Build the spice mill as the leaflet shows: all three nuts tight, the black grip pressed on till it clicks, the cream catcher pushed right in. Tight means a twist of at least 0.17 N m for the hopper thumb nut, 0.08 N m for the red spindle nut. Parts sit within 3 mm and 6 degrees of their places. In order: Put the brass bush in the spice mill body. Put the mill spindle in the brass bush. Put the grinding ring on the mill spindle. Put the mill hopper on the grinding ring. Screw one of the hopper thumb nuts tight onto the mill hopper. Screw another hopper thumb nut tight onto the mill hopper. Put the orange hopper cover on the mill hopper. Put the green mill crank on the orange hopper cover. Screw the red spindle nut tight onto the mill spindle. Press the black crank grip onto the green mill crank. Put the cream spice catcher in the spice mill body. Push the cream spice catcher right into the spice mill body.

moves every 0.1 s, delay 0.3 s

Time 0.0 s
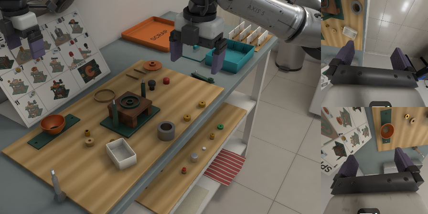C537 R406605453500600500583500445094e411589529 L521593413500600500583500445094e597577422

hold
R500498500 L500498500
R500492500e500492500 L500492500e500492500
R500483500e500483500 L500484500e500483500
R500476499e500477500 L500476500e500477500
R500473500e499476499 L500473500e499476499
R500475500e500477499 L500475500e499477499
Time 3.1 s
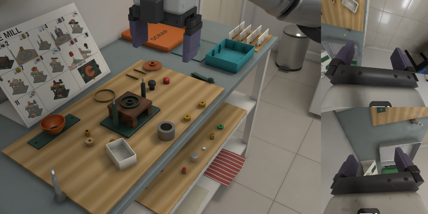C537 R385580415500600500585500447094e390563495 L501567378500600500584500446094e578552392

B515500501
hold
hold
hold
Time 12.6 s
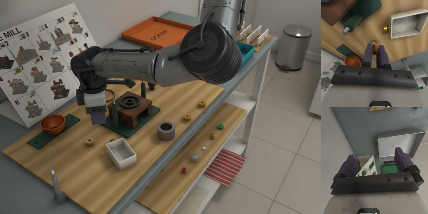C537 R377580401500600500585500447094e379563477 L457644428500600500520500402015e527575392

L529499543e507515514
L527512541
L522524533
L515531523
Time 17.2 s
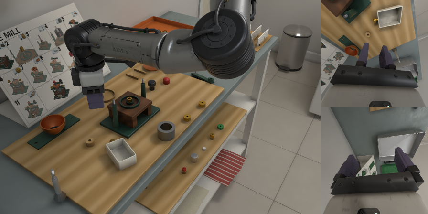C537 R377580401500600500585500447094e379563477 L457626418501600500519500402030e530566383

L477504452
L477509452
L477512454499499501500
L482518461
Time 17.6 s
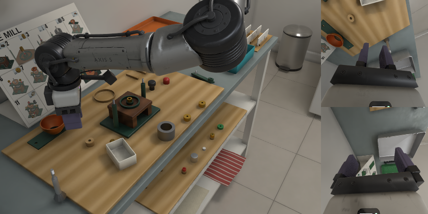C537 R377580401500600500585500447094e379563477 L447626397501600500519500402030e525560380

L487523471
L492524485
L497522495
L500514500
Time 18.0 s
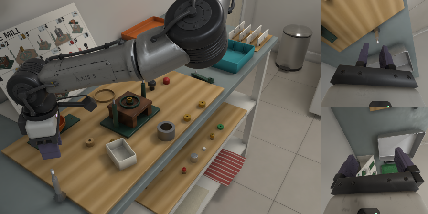C537 R377580401500600500585500447094e379563477 L439632379500600500520500402030e517559382

hold
hold
hold
L500511501e496501503
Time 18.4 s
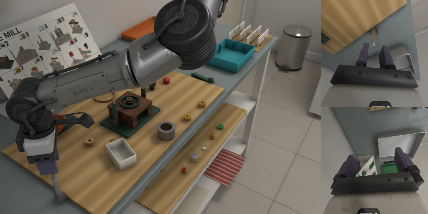C537 R377580401500600500585500447094e379563477 L437639376500600500520500402030e513562386

L500521501
L500528501
L500530501501500500500
L500527501
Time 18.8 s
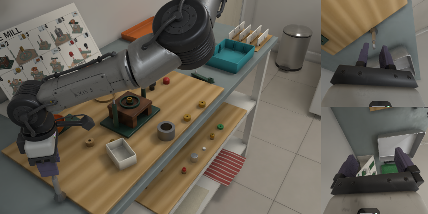C537 R377580401500600500585500447094e379563477 L437643376500600500520500402030e511563387

L500521501
L500512500
hold
hold
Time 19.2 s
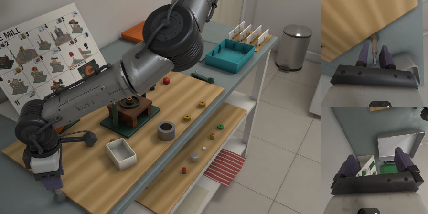C537 R377580401500600500585500447094e379563477 L437654377500600501520501402030e507568394

hold
hold
L500500500500500500478
hold
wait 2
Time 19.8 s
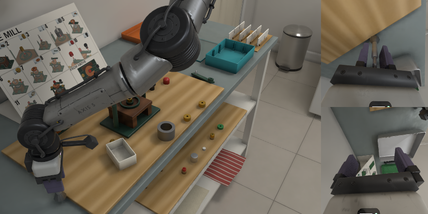C537 R377580401500600500585500447094e379563478 L437655377500600501520501402030e506569394

hold
hold
hold
hold
L500499500
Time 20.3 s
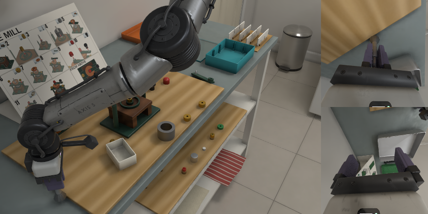C537 R377580401500600500585500447094e379563478 L437655377500600501520501402014e506569394

L500492500
L500484499
L500480499
L500482500
L499489501500500500500
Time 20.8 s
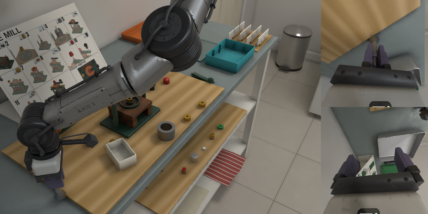C537 R377580401500600500585500447094e379563478 L437653377500600501520501402014e507568394

hold
L500499500
hold
L500498500
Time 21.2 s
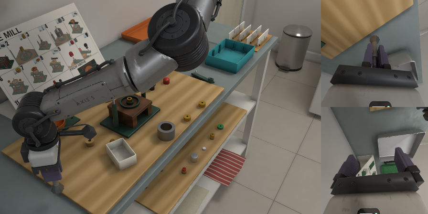C537 R377580401500600500585500447094e379563478 L437647377500600500520500402014e510566390

L502492504
L505484511
L511478522e520492485
L516476532
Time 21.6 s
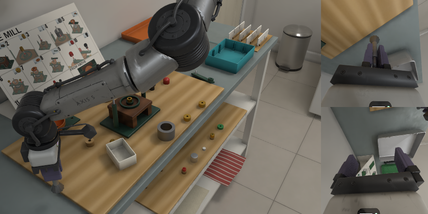C537 R377580401500600500585500447094e379563478 L437647377500600500520500402014e510566390

L519476538
L520476541
L521478543
L522480544
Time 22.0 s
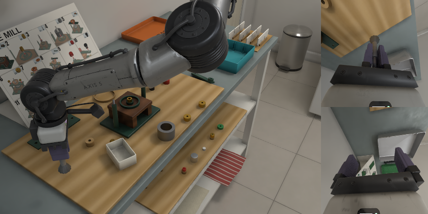C537 R377580401500600500585500447094e379563478 L442637387500600500520500402014e518563384

L522482545e512501497
L522483546500501499500e508501499
L522484545
L522485546
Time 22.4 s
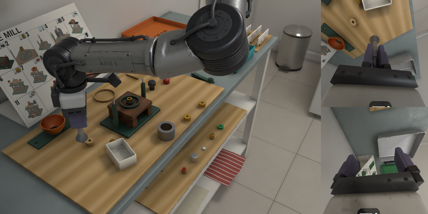C537 R377580401500600500585500447094e379563477 L451628405500600500520500402014e527563382

L522487546
L522489547501500500500
L522492547
L523495547e495515513
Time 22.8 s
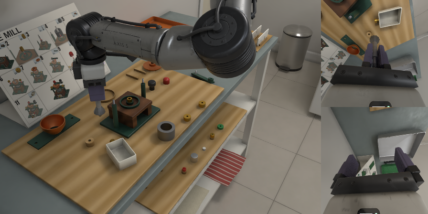C537 R377580401500600500585500447094e379563477 L460622424500600500519500402014e530565383

L522500545e494516515
L520507542
L516515534
L511522523
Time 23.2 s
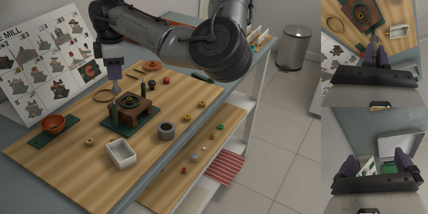C537 R377580401500600500585500447094e379564477 L471619446500600500519500402014e529573389

L506523511
L502521503
L500512500
L500504500
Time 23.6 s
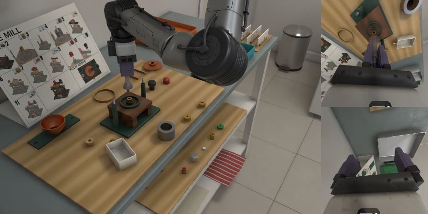C537 R377580401500600500585500447094e379563477 L476626457500600500519500402014e530579394

hold
hold
L500502499500500499500
L500504499
L500505500
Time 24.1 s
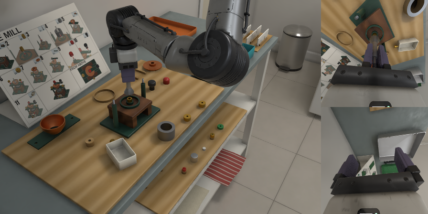C537 R377580401500600500585500447094e379563477 L476630457500600501519500402014e531581396

L500505500
L500505500
L500505500
hold
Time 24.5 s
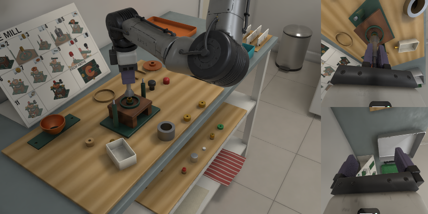C537 R377580401500600500585500447094e379563477 L476633457501600501519500402014e531581397

hold
hold
L500504500
L500508500
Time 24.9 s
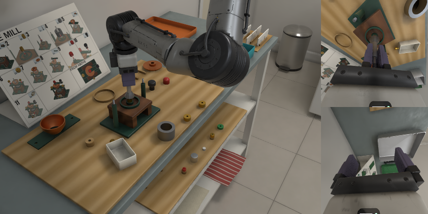C537 R377580401500600500585500447094e379563477 L476634457501600501519500402014e531581397

L500507500
hold
hold
L500501500500500500540
L500501500500500500540
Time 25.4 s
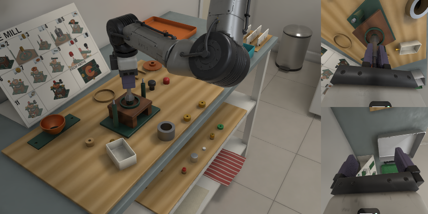C537 R377580401500600500585500447094e379563477 L476636457501600501519500402014e532582398

L500501500500500500540
L500501500500500500540
L500500500500500500540
L501500500500500500540
L500500500500500500540
L500500500500500500532
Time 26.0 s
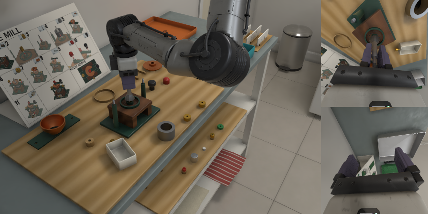C537 R377580401500600500585500447094e379564477 L476636457501600501519500402023e532582398

hold
hold
hold
hold
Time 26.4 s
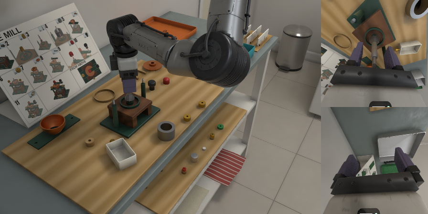C537 R377580401500600500585500447094e379563477 L476636457501600501519500402064e532582398

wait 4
L500495500e497497497
L500485500e496494495
L500474500e495493494
L500466500e493492493
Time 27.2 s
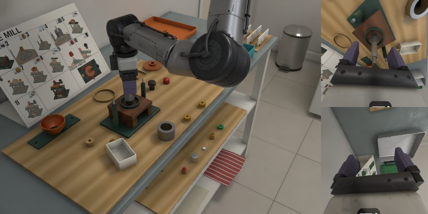C537 R377580401500600500585500447094e379563477 L476636457501600501519500402073e532582398

L502466498500498499500
L506472495501495497500
L515481488502490494500
L527490479503485490500
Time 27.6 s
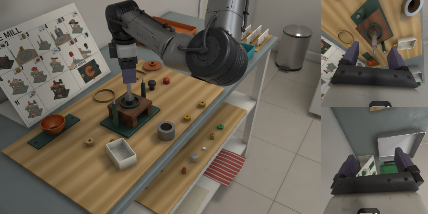C537 R377580401500600500585500447094e379563478 L476625457501600501519500402073e530579395

L536501472505479486500
L539512470507474484500
L537522472509471484500
L533529476511470485500e549493500
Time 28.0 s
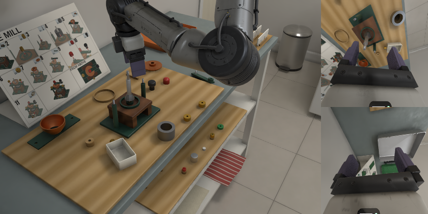C537 R377580401500600500585500447094e379563478 L484618450511599505536501407073e535577392

L527535481513470486500
L522541485514471488500
L516545490513473490500
L510547494512477493500
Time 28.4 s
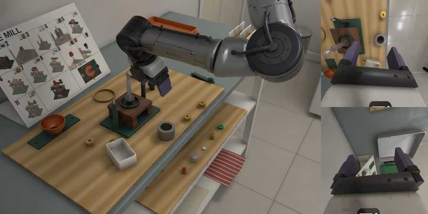C537 R377580401500600500585500447094e379563478 L499628439527592528571501430073e557574390

L504541497509483496500
L501531499505490498500
L500519500502496499500
L500509500
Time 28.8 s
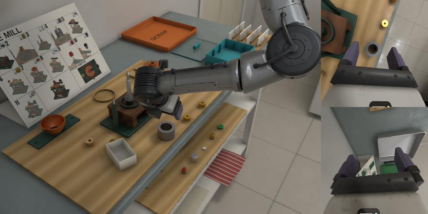C537 R377580401500600500585500447094e379563478 L505648435522580556593500463073e568578397

hold
hold
hold
L499510500
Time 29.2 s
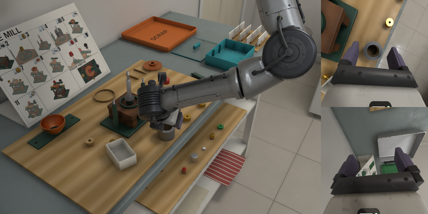C537 R377580401500600500585500447094e379563477 L505653435521579558594500466073e568580399

L499520500
L499523501
L500520500
L500512499
hold
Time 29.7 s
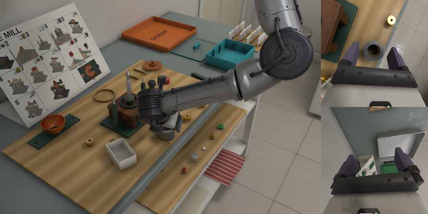C537 R377580401500600500585500447094e379563477 L505657435521579558594500466073e566581400

L500500500
hold
L500500500500500500474
hold
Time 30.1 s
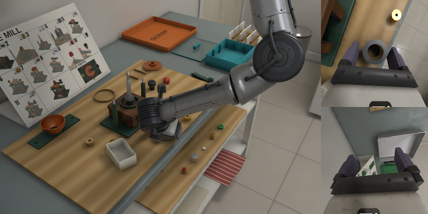C537 R377580401500600500585500447094e379563477 L505663435521579558594500466073e564583402

hold
hold
hold
hold
L500499500
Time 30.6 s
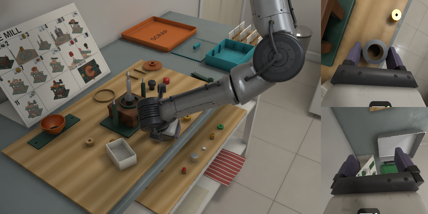C537 R377580401500600500585500447094e379563478 L505663435521579558594500466056e564583402

L500492500
L500484500500500500490
L500480499
L500481499
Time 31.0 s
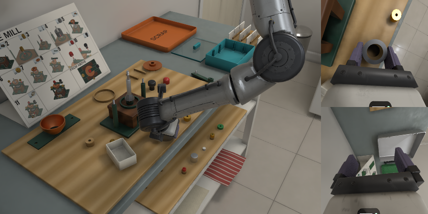C537 R377580401500600500585500447094e379563478 L505663435521579558594500466055e564583402

L499488500e502495494
L500495500e500497496
Le500499498
hold
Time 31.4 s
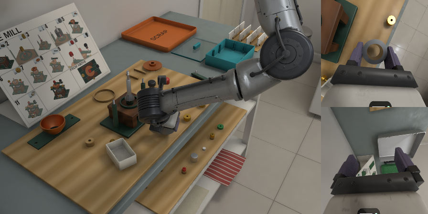C537 R377580401500600500585500447094e379563477 L505655435521579558594500466055e567581400

hold
hold
L499489500
L498478501500498500500
L495464502500496500500
